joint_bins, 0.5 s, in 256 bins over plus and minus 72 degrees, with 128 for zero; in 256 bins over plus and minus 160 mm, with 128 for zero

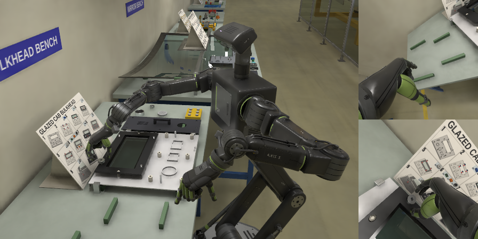R joints 79 17 -80 75 44 -80 69, 629 -62 93, 0 0 -100, 98 -19 0, 45, tips 15 17 124, 24 77 125, 6 77 125, -10 40 66, -21 40 59. L joints 107 102 -91 117 91 -68 6, 376 443 194, 0 -1 -100, -98 18 0, 69, tips 15 11 123, 15 -103 125, 6 -43 74, -10 -40 66, -22 -39 60. Torso joints 427. Base. Camera 642 1200 846, -25 -87 -43, -96 28 -1

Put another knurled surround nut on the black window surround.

126 156 130 154 130 121 136 121 128 128 128 128 128 128 128 128 128 128 128 128 128 127 129 128 128 128 128 128 128 128 183 128 128 128 128 128 128 128 128 128 128 128 128 128 128 128 128 128 128 128
